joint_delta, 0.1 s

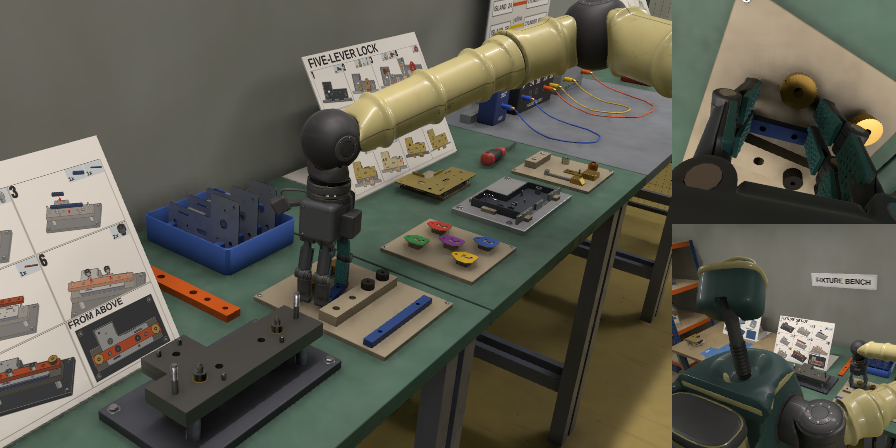R joints 93 40 72 105 88 74 -123, 722 -130 26, 0 1 -100, 13 -99 -1, 55. Torso joints 629. Camera 186 718 594, 47 -77 -42, -84 -54 5

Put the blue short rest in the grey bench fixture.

R502500501501502502500490
